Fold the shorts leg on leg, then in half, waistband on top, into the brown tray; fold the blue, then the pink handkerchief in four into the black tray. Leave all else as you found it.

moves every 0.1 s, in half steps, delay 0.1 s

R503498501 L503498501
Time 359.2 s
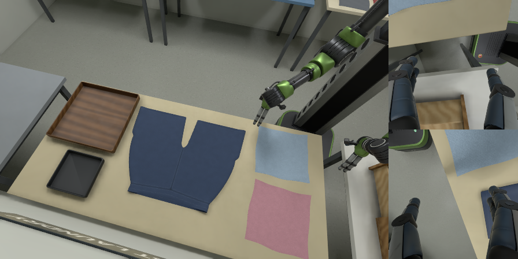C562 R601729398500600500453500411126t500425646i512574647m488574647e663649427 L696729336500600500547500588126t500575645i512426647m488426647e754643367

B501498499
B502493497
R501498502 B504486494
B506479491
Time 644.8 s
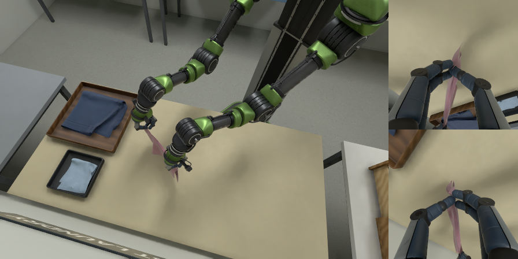C562 R450711367500600500581500559000t500495641i512506645m488509643e522676440 L486711320500600500423500436000t500501644i512491646m488492645e574675372

hold
hold
hold
hold
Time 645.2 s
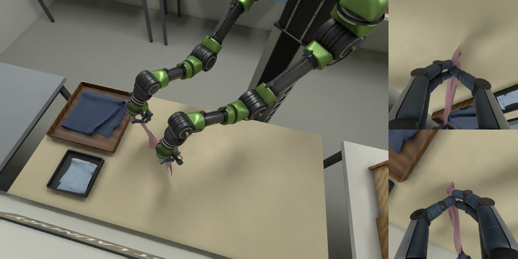C562 R447710373500600500583500556000t500495641i512506645m488509643e520676443 L481710325500600500421500438000t500501644i512491646m488492645e570675374

hold
hold
hold
hold
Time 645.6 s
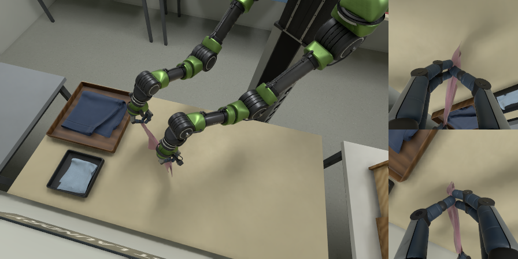C562 R447710372500600500583500556000t500495641i512506645m488509643e520676443 L481710325500600500421500438000t500501644i512491646m488492645e570675373

hold
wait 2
R504504502 L504502502
R505510504 L505506504
R508518504498500501500 L508514504498500501500
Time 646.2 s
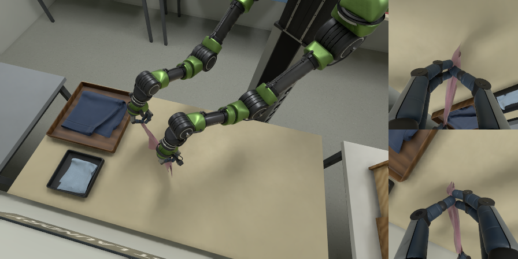C562 R447711372500600500583500556000t500495641i512506645m488509643e520676443 L481710325500600500421500438000t500501644i512491646m488492645e570675373

R510524508498500504500 L510520508498500504500
R514530510496500505500 L514528510496500505500
R517532515496500505500 L518532512496500505500
R523532516494500506500 L523532516494500506500
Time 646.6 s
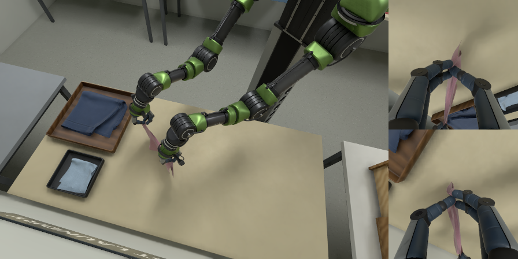C562 R448714373498600499583502556000t500495641i512506645m488509643e522679444 L482714325499600499421498438000t500501644i512491646m488492645e572678375

R527530518496500508500 L527530518496500508500
R531528522496500508500 L531528522496500508500
R534526526494500509500 L535526525494500509500
R535524527494500509500 L536524526494500509500
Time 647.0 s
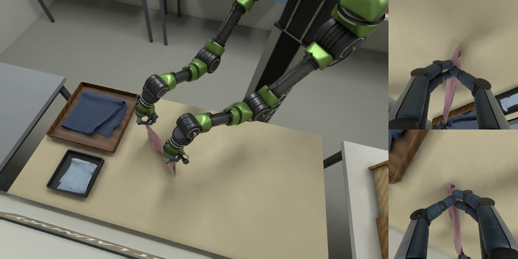C562 R452720376495600497583506556000t500495641i512506645m488509643e527686449 L486719328495600497422494438000t500501644i512491646m488492645e578685378

R536524526494500509500 L536524526494500509500
R536524526494500509500 L536524526492500510500
R535526525492500510500 L537526524492500510500
R534526526492500510500 L537526524492500510500
